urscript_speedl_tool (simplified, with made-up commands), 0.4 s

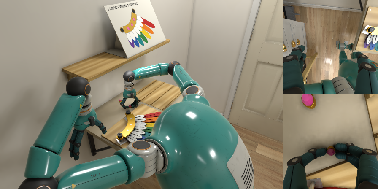R -92 778 1080, -2 100 0, 88 2 47, 20, tips 0 -19 130, 12 18 130, -12 18 130. L -203 539 530, 0 100 0, 58 0 82, 126, tips 0 75 145, 12 -74 147, -12 -74 147. Base. Camera 774, -1 53 85, 100 2 0

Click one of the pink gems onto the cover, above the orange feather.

right: speedl(in_tool([0.000, 0.000, -0.001, 0.00, 0.00, 0.00]), a=5)
right: rq_move(236)
right: set_thumb([0.000, 0.000, 0.000])
right: set_index([0.000, -0.012, 0.000])
right: set_middle([0.000, -0.008, 0.001])
left: speedl(in_tool([0.000, 0.000, 0.000, 0.00, 0.00, 0.00]), a=5)
left: rq_move(0)
left: set_thumb([0.000, 0.000, 0.000])
left: set_index([0.000, 0.000, 0.000])
left: set_middle([0.000, 0.000, 0.000])
set_base([0.000, 0.000, 0.000])
